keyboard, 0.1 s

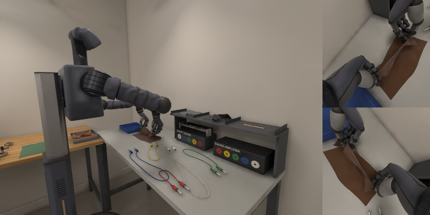R -73 375 1152, -32 92 -24, 46 37 81, 0, tips 15 40 123, 21 54 125, 4 55 125, -13 49 122, -28 51 109. L -178 375 1292, -32 92 -24, -90 -37 -21, 0, tips 14 -42 123, 20 -55 126, 4 -50 123, -13 -47 121, -27 -53 109. Base. Camera 432, 0 15 99, 100 2 0

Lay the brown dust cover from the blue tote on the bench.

R> d4 r4 w3 i1 l2 L> d4 r4 w4 i1 q1 l2
